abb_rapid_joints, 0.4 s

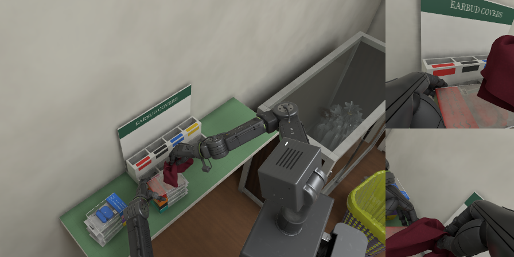R joints 62 68 -77 129 22 -47 68, 513 -182 1080, 36 16 -92, 89 25 39, 0, tips 17 34 105, 18 46 107, 4 42 106, -9 33 99, -24 40 92. L joints 48 15 -62 73 77 -37 26, 549 -101 968, -30 -68 -67, -91 41 0, 81, tips 13 17 100, 18 -95 101, 3 -96 102, -10 -95 99, -23 -88 86. Torso joints 834. Base. Camera 93 479 2207, 30 -57 -76, -87 -49 3
T_ROB_R: MoveAbsJ [61.8,68.1,-77.1,129.2,21.6,-47.3,68.4], vmax, fine, tool0;
T_ROB_R: g_MoveTo 0.0;
T_ROB_R: Set_thumb [16.7,33.9,104.9];
T_ROB_R: Set_index [17.9,45.7,106.5];
T_ROB_R: Set_middle [4.0,42.2,105.9];
T_ROB_R: Set_ring [-9.0,33.5,99.3];
T_ROB_R: Set_little [-23.5,40.2,91.9];
T_ROB_L: MoveAbsJ [47.5,15.4,-62.0,73.5,76.6,-37.5,25.8], vmax, fine, tool0;
T_ROB_L: g_MoveTo 80.6;
T_ROB_L: Set_thumb [12.8,16.5,100.2];
T_ROB_L: Set_index [17.6,-95.3,101.2];
T_ROB_L: Set_middle [3.3,-95.6,102.2];
T_ROB_L: Set_ring [-10.2,-95.3,99.0];
T_ROB_L: Set_little [-23.1,-88.0,85.6];
Set_torso [833.7];
Set_base [0.0,0.0,0.0];

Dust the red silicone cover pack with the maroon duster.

T_ROB_R: MoveAbsJ [61.8,68.0,-77.1,129.2,21.6,-47.3,68.4], vmax, fine, tool0;
T_ROB_R: Set_thumb [19.7,75.5,77.0];
T_ROB_R: Set_index [14.6,16.9,90.7];
T_ROB_R: Set_middle [4.3,29.4,98.1];
T_ROB_R: Set_ring [-9.3,33.8,99.2];
T_ROB_L: MoveAbsJ [47.3,15.0,-62.1,73.1,76.2,-37.1,25.8], vmax, fine, tool0;
T_ROB_L: g_MoveTo 76.9;
T_ROB_L: Set_thumb [12.7,12.4,102.4];
T_ROB_L: Set_index [17.4,-90.9,103.7];
T_ROB_L: Set_middle [3.3,-85.6,105.0];
T_ROB_L: Set_ring [-10.2,-83.7,102.2];
T_ROB_L: Set_little [-23.2,-81.9,88.9];
